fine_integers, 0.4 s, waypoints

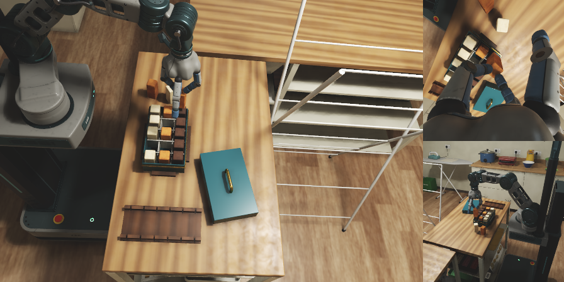R 475 57 189, 1 0 -100, 99 -12 1, 13, tips 0 -16 157, 102 0 154, 0 17 158, -103 0 153. Base. Camera 492 -594 1011, 9 49 -87, 100 0 10
47460,5696,18888,23512,20811,107,1337,0,-1561,15735,10196,0,15384,0,1677,15752,-10274,0,15288,0,0,0

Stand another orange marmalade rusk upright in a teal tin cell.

43295,657,18450,22367,22053,-30,0,0,-1026,15462,10212,0,15400,0,874,15346,-10139,0,15366,-9,0,1
